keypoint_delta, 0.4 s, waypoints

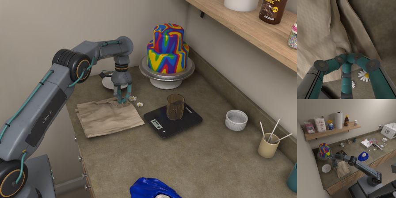R -120 816 1015, -4 98 -20, 59 19 79, 1, tips 0 -7 148, 9 5 149, -7 5 149. Camera 844, 1 62 78, 100 -1 0

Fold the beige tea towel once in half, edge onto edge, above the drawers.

R500504502504501504499499497t500506495i490494492m510493491
